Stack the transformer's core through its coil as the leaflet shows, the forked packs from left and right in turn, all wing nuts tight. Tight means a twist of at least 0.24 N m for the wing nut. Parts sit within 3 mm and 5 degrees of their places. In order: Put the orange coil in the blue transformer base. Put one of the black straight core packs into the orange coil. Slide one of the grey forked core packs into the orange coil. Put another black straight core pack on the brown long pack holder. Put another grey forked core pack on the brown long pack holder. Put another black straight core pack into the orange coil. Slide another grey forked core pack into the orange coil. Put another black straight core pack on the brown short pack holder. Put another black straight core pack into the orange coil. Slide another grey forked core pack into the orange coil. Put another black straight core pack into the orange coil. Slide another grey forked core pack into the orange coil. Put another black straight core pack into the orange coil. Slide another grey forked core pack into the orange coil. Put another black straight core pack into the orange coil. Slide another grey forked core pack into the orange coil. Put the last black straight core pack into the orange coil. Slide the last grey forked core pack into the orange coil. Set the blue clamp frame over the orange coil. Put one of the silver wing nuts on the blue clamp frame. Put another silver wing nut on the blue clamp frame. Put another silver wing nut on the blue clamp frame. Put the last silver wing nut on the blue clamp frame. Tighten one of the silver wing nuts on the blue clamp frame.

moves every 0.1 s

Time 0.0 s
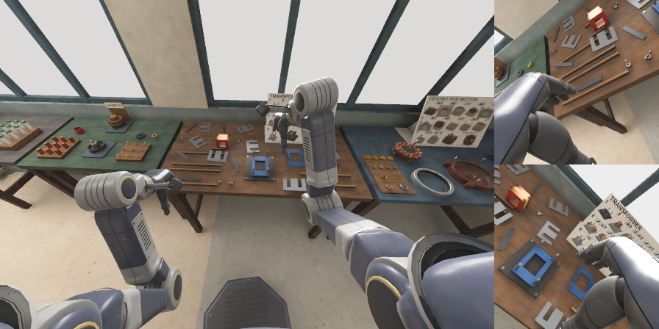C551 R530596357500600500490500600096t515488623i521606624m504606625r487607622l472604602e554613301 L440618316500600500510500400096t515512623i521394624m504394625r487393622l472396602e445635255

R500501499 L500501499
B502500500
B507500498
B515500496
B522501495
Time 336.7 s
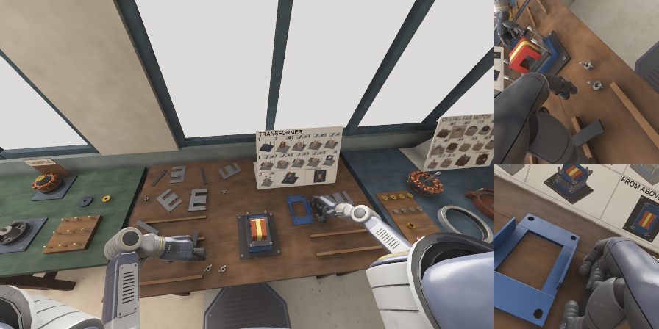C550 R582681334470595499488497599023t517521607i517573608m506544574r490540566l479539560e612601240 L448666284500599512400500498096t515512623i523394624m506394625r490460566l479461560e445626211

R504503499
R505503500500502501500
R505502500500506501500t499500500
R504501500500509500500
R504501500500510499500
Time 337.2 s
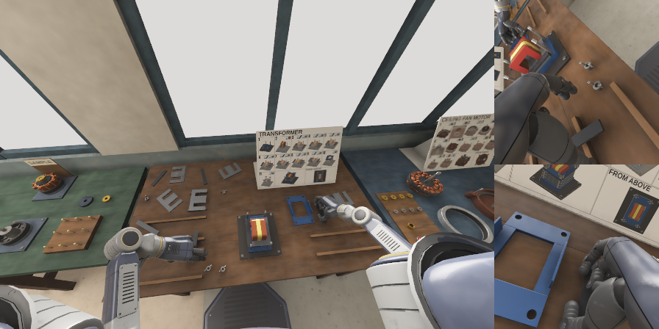C550 R585681335469595502498498600023t517521607i517573608m506544574r490540566l479539560e612601239 L448666284500599512400500498096t515512623i523394624m506394625r490460566l479461560e445626211

R503501500500510500500
R502501500501510500500
R503501500501510500500e496504492
R502501499500509500500e493508491
R502501500500508500500e489512490
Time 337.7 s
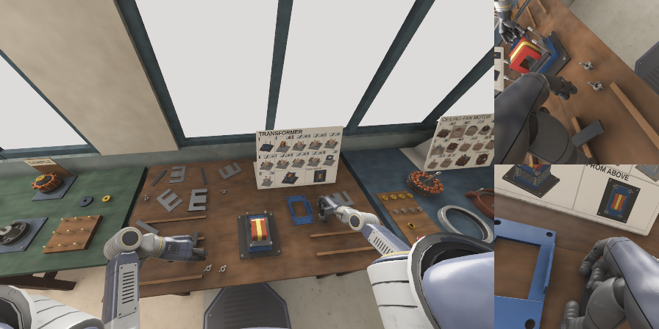C550 R586681335470595508517497599023t516521607i517573608m506544574r490540566l479539560e611602236 L448665284500599512400500499096t515512623i523394624m506394625r490460566l479461560e445626211

R503502501500507500500e489511492
R502502500500505500500
hold
hold
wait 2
R499504499
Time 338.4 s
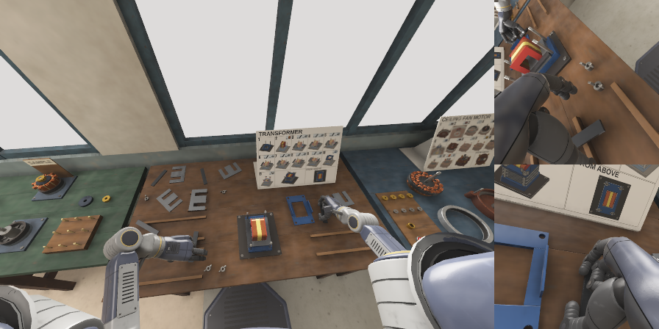C550 R587681336470595509522497597022t516521607i517573608m506544574r490540566l479539560e607605233 L448665284500599512400500498096t515512623i523394624m506394625r490460566l479461560e445626211

R499505499
hold
hold
R499498498
R499493498500499500500t501504500i500496500
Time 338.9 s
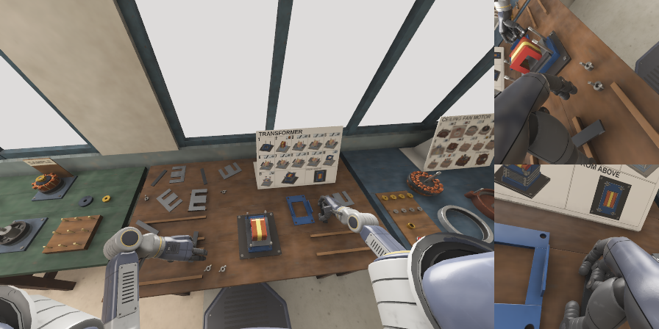C550 R587680335470595509522498597022t516521607i517573608m506544574r490540566l479539560e607605233 L448665284500599512400500498096t515512623i523394624m506394625r490460566l479461560e445626211

R499491499501493499500t500503499i500498499
R500491500502487498500t501506498i501495498m500500498r500500498l500500498e520478510
R502490500502484497500t500499500i500499500m500500501r500500501l501500500e516481509
R502492500502483496500t500501500i500497500m500500499r500500499l500500499e510488507
R501493500502483496500t500500501i500500501m500500501r500500501l500500501e503498504
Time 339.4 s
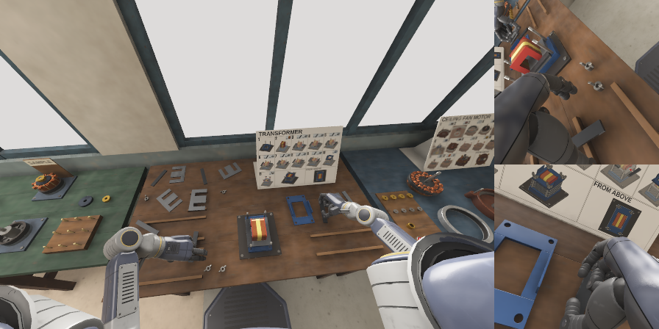C550 R588674335474596505496494600016t517524606i517568607m506544574r490540565l479539559e614597236 L447665284500599512400500498096t515512623i523394624m506394625r490460566l479461560e445626211

R501494500502483497500t500501500i500498500e496506502
R500494500502482497500i500501501e493509502
R500497499502482497500
R500499498502482497500
R502500498502482496500
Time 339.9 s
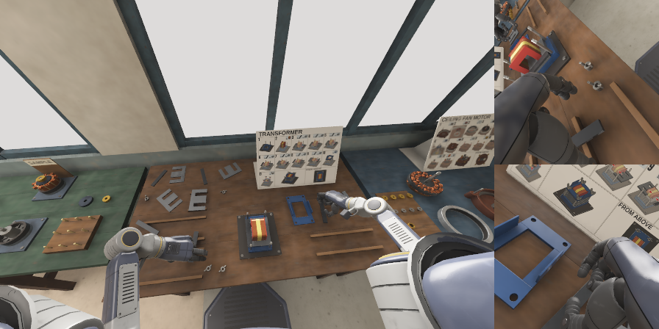C550 R588672335479598500463492592016t517525606i517569608m506544574r490540566l479539560e612601239 L448666284500599512400500499096t515512623i523394624m506394625r490460566l479461560e445626211

R502500498502482496500
R501499498502482497500
R501499498502482497500
R501500497502482496500
R501500497502483496500
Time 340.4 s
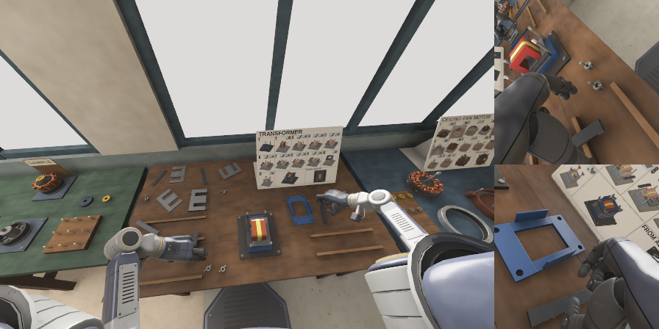C550 R590672334486599498433492574016t517525606i517569608m506544574r490540566l479539560e613600245 L448665283500599512400500498096t515512623i523394624m506394625r490460566l479461560e445626211

R501500498502483497500
R501500498502482497500
R501500498502482497500e499502513
R501501498502483497500
R501501498502483496500
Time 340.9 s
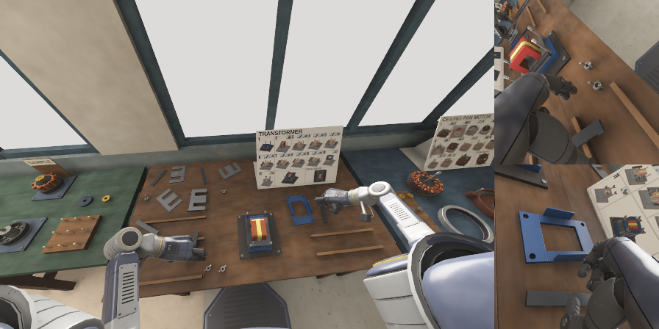C550 R591672334493600498412494548016t517525606i517569608m506544574r490540566l479539560e613599252 L447665283500599512400500499096t515512623i523394624m506394625r490460566l479461560e445626211

R502500498502482496500
R501500497502483497500e499497514
R500500497501484497500e496502511
R500500497501486497500
R500500498501489498500
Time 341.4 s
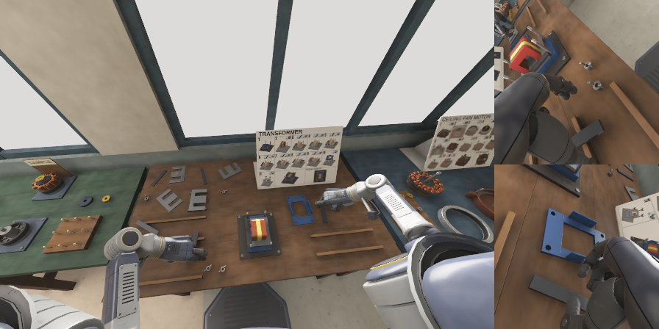C550 R592672333499600500402499519016t517525606i517569608m506544574r490540566l479539560e613599259 L448665283500599512400500499096t515512623i523394624m506394625r490460566l479461560e445626211

R500500499501493498500
R499501499
R499501499500499500500
hold
R499500499
hold
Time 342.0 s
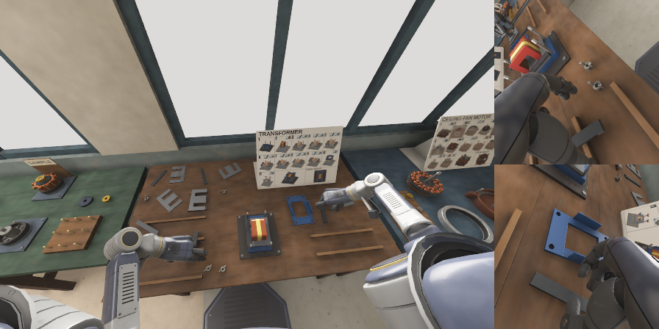C550 R592672333500600500401500515016t517525606i517569608m506544574r490540566l479539560e613598260 L448665283500599512400500498096t515512623i523394624m506394625r490460566l479461560e445626211

R500502500500499500500
R501504501500498500500
R501505501500497499500
R500506502501497499500
R499507501
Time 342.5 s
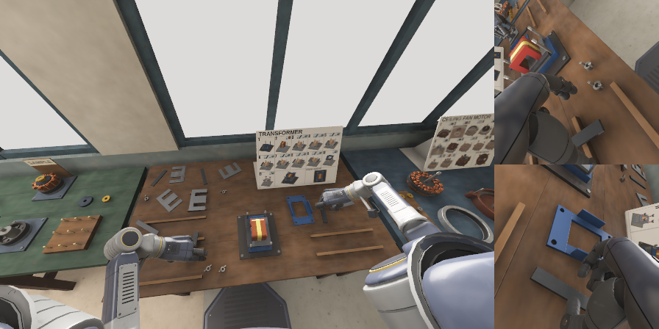C550 R592674334500600501401500511016t517525606i517569608m506544574r490540566l479539560e612598263 L448665283500599512400500498096t515512623i523394624m506394625r490460566l479461560e445626211

R499507500500499500500
R499507499
R499507499
R499505499
R499503499
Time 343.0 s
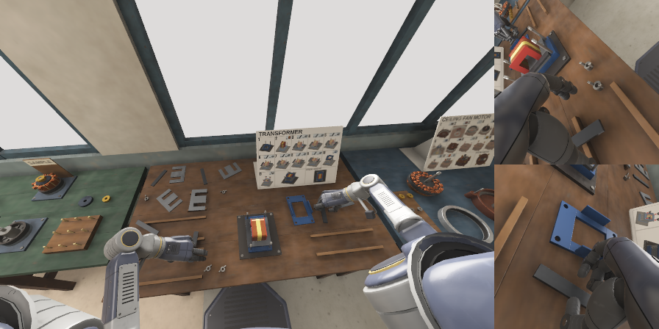C550 R592677334500600500400500510016t517525606i517569608m506544574r490540566l479539560e611599264 L448665283500599512400500498096t515512623i523394624m506394625r490460566l479461560e445626211

hold
R500501499
hold
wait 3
R499499499
R499498500
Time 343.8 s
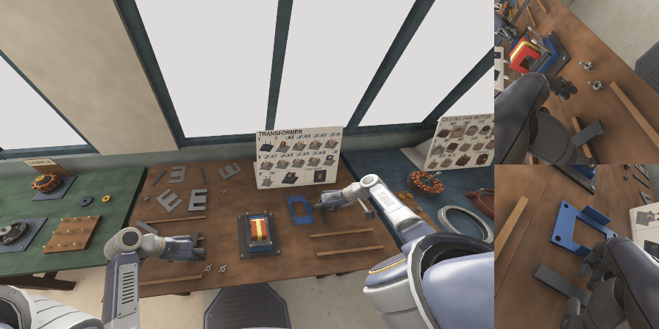C550 R592677334500600500400500510016t517525606i517569608m506544574r490540566l479539560e611599264 L448665283500599512400500498096t515512623i523394624m506394625r490460566l479461560e445626211

hold
R500500499
hold
hold
R499502499
R499503500
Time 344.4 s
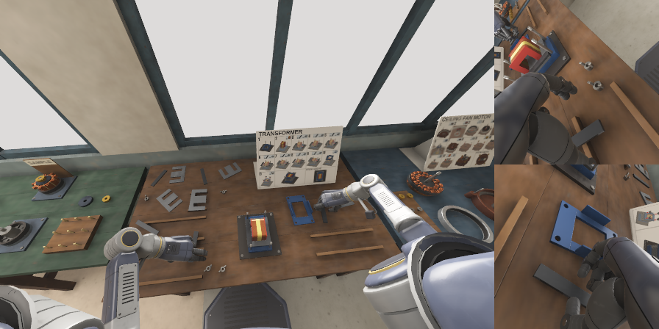C550 R592678334500600500400500510016t517525606i517569608m506544574r490540566l479539560e611599264 L448665283500599512400500498096t515512623i523394624m506394625r490460566l479461560e445626211

R500505500
R500506499
R499506499
R499506500
R499504500501501500500
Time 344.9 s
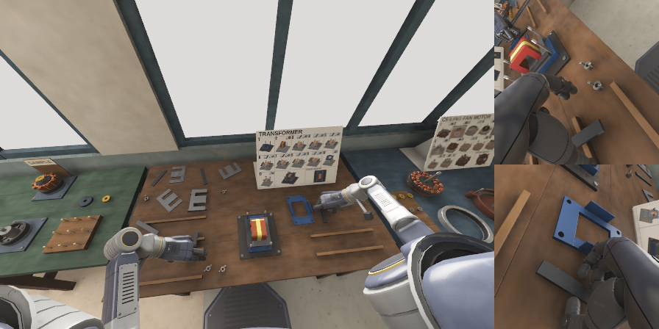C550 R592680334500600500400500510016t517525606i517569608m506544574r490540566l479539560e610600266 L448665283500599512400500498096t515512623i523394624m506394625r490460566l479461560e445626211

R500502499
Re498503499
R499501499
hold
hold
hold
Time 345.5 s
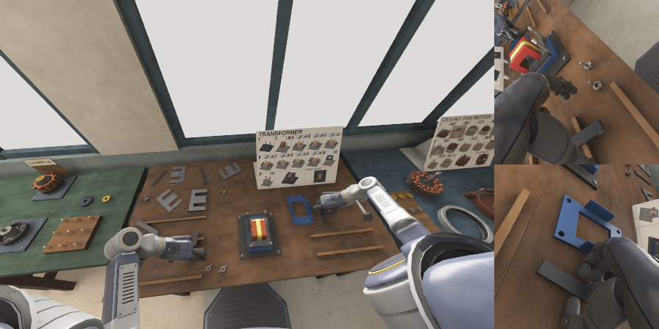C550 R592681334500600501401500511016t517525606i517569608m506544574r490540566l479539560e609602265 L448666283500599512400500499096t515512623i523394624m506394625r490460566l479461560e445626211

R500501499
hold
R500501499
R500502498
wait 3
Rt501504500i501495500
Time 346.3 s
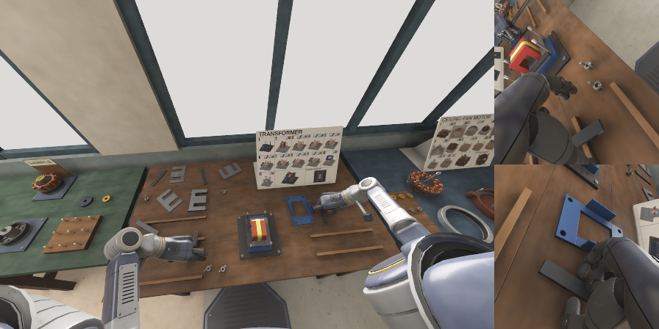C550 R592682334500600501401500511016t517525606i517569608m506544574r490540566l479539560e609602265 L448666283500599512400500498096t515512623i523394624m506394625r490460566l479461560e445626211

hold
Ri500495500
Rt500502500i500495500
Rt500502500i500495500
Rt500502500i501495500
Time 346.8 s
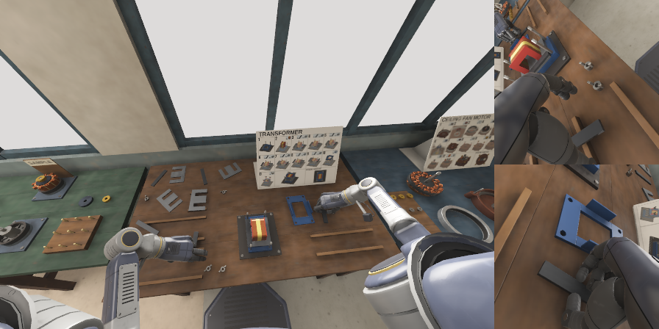C550 R592681334500600501401500511007t518530606i518561608m506544574r490540566l479539560e609602265 L448666283500599512400500498096t515512623i523394624m506394625r490460566l479461560e445626211

Ri500500499
Ri500498499
Rt500503499i500496498m500500497r500500498l500500498
R500501499t500504498i501494497r500500497l501500497
R500502499i501494497m500500497
Rt500505498i501492497m500500497r500500497l501501497
Rm500500497r500500497
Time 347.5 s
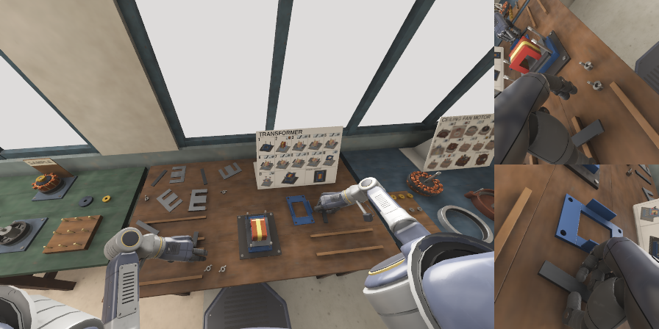C550 R592682334500600501401500511006t518531606i518561608m506544570r490540563l479539556e609602265 L448666283500599512400500498096t515512623i523394624m506394625r490460566l479461560e445626211

Rm500500497l500500498
Rm500500497r500500497l500500498
hold
R500501499m500500497r500501497l500501498
hold
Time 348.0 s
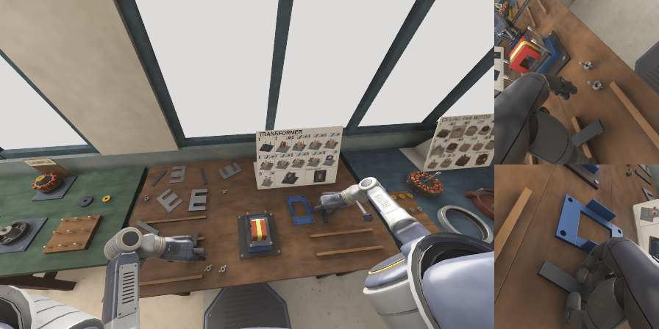C550 R592681334500600501401500511006t518531607i518561608m506544566r490540559l479540553e609602265 L448666283500599512400500498096t515512623i523394624m506394625r490460566l479461560e445626211

hold
Rm500501498r499501499l500501498
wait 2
R500499499r500501499
R500498500
R499495500
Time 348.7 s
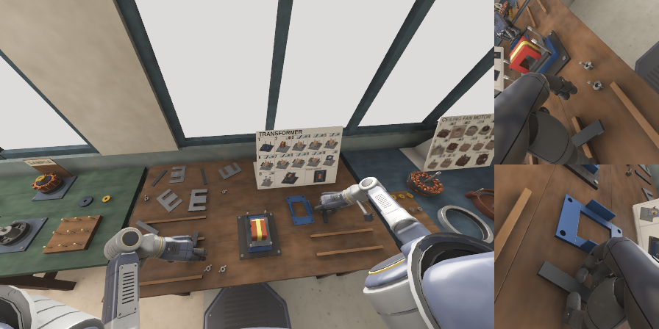C550 R592681334500600501401500511006t518531607i518561608m506545563r490542556l478542551e609602265 L448666283500599512400500498096t515512623i523394624m506394625r490460566l479461560e445626211

R498492499
R499490499
R500490499 L499501499
R500491499
R499492499
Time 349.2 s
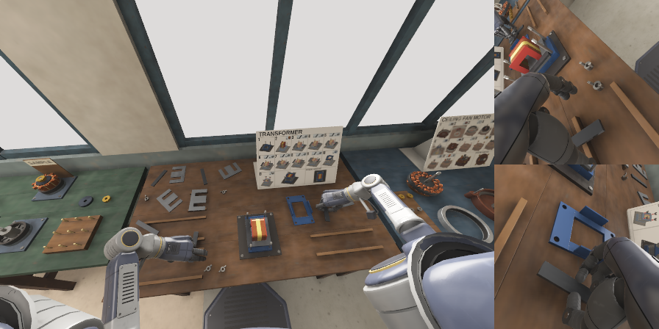C550 R592676334500600501401500511006t518531607i518561608m506545563r490542556l478542551e611600263 L447666283500599512400500498096t515512623i523394624m506394625r490460566l479461560e445626211

hold
hold
hold
R499497493
R500495485
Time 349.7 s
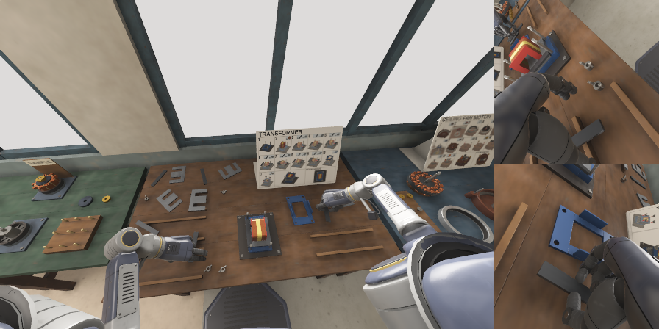C550 R592674332500600501401500511006t518531607i518561608m506545563r490542556l478542551e611600261 L447666283500599512400500498096t515512623i523394624m506394625r490460566l479461560e445626211

R500495476500498500500
R500496471500497500500
R499498469499496500500
R498499470499495501500
R498500471500494501500
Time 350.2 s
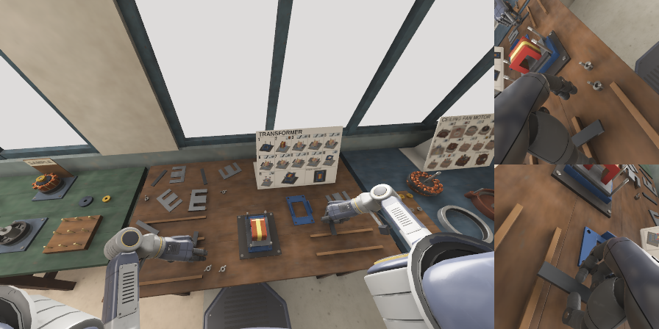C550 R592673317500600500400500504006t518531607i518561608m506545563r490542556l478542551e613601248 L447666284500599512400500498096t515512623i523394624m506394625r490460566l479461560e445626211

R499500471500494500500
R499500470499494500500
R500501469499495500500
R500501470500495500500
R499501470500494500500
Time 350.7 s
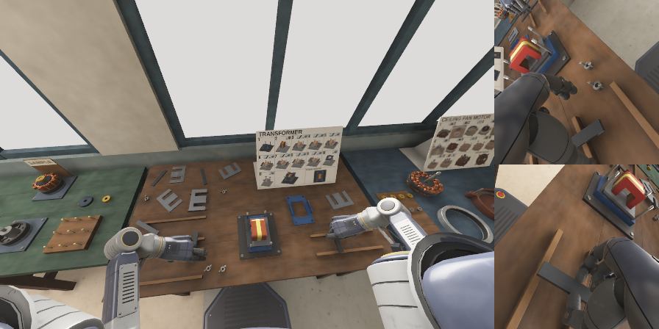C550 R592673300500600501400500493006t518531607i518561608m506545563r490542556l478542551e612601235 L447666284500599512400500498096t515512623i523394624m506394625r490460566l479461560e445626211

R498502474499495500500
R498504480499496500500e500495487
R500508488
R500511495
hold
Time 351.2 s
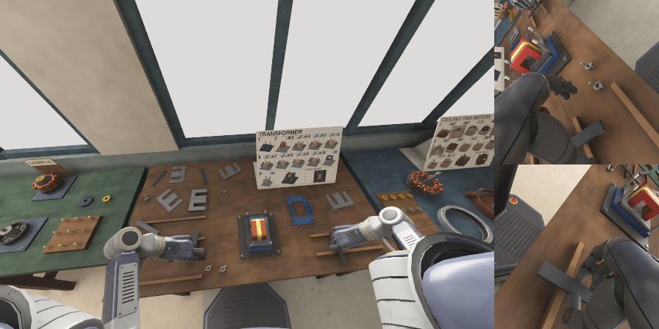C550 R592676293500600500401500488006t518531607i518561608m506545563r490542556l478542551e611600230 L447665284500599512400500498096t515512623i523394624m506394625r490460566l479461560e445626211

R499504500
hold
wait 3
R500503500
R500504500
hold
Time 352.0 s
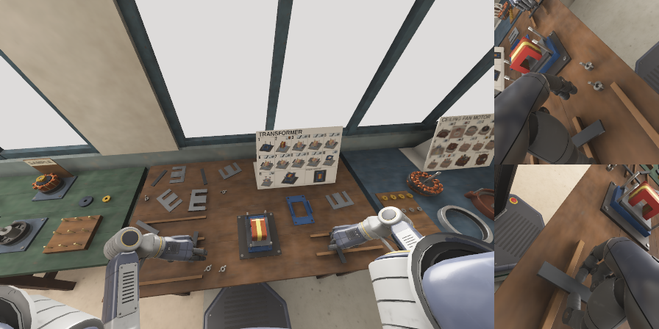C550 R592676293500600499401500488006t518531607i518561608m506545563r490542556l478542551e611600230 L447665284500599512400500498096t515512623i523394624m506394625r490460566l479461560e445626211

hold
hold
R499503499
hold
R499504498501500500500
R500505498
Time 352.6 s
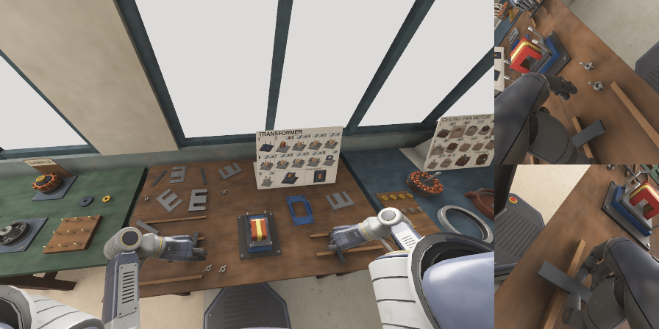C550 R592677293500600500401500488006t518531607i518561608m506545563r490542556l478542551e610600230 L447665284500599512400500498096t515512623i523394624m506394625r490460566l479461560e445626211

R500506498
R500506499
R499505499
R499504499501500499500
R499500499500500500500 L499501499
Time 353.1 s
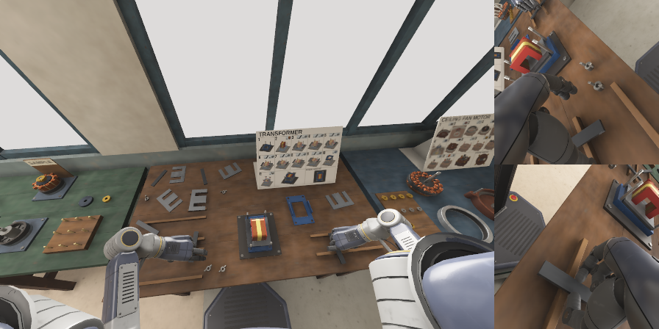C550 R592678293500600501401500488006t518531607i518561609m506545563r490542556l478542551e610601230 L447665284500599512400500499096t515512623i523394624m506394625r490460566l479461560e445626211

hold
R500502500500500500500
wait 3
Rr500501500
Rt500503498i501497498
Rt500499500i500501500r500499500
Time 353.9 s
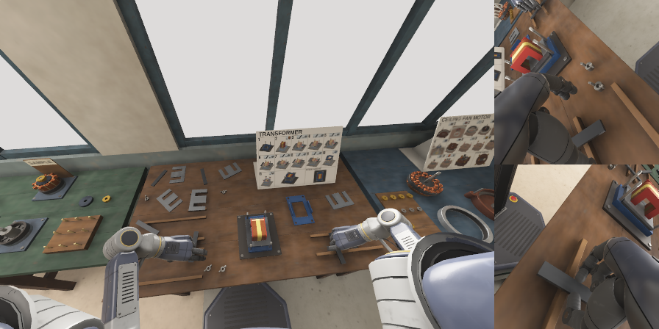C550 R592678293500600500401500488006t518531607i518561609m506545563r490543556l478542551e610601230 L447665284500599512400500498096t515512623i523394624m506394625r490460566l479461560e445626211

Rt500498500i500502500r500499500
Rt500496500i500503500
Rt500495500i499504500
Rt500495500i499507500m500499505r500498502l500499501
Rt499497500i499506499m500500506r500499506l500498505
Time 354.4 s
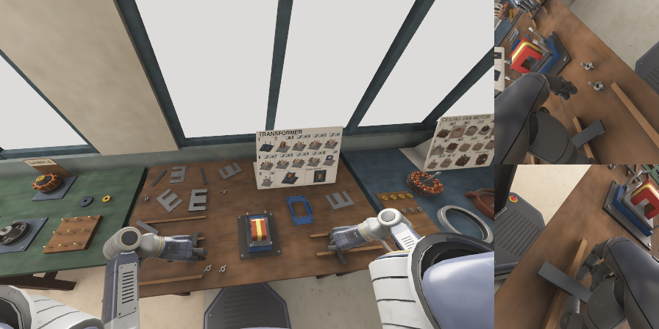C550 R592677293500600500401500488014t518526607i517566608m506544564r490541557l478541551e610601230 L447665284500599512400500498096t515512623i523394624m506394625r490460566l479461560e445626211

Rm500500506r500499506l500499504
Rm500500506l500500505
Rm500499505r500500502l501499504
Rr500500502l501499504
Rm500500502r500500502
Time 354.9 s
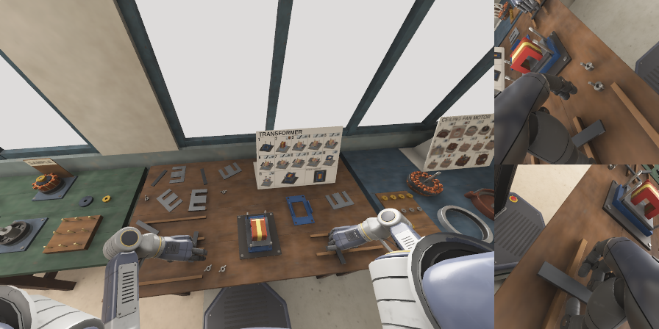C550 R592677293500600500401500488017t517524607i517570608m506543573r490540564l479539559e610601230 L447665284500599512400500498096t515512623i523394624m506394625r490460566l479461560e445626211

Rr500500502
Rr500500502
hold
R499498499
R499492499
R499489495
